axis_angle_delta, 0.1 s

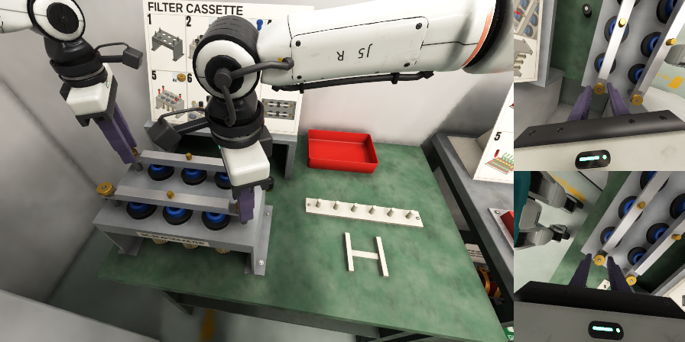R 377 43 234, 0 0 -100, 93 36 0, 38. L 502 306 234, 0 0 -100, -94 -35 0, 38. Base. Head 3 49. Camera 147 4 593, 65 4 -76, 5 -100 0

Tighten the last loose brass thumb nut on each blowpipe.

right position: 0.0 0.0 0.0; rotation: 0.10 0.07 -0.99 0.2; gripper: 0.0
left position: 0.0 0.1 0.0; gripper: 0.0
base: 0.0 0.0 0.0
head: 0.2 0.1
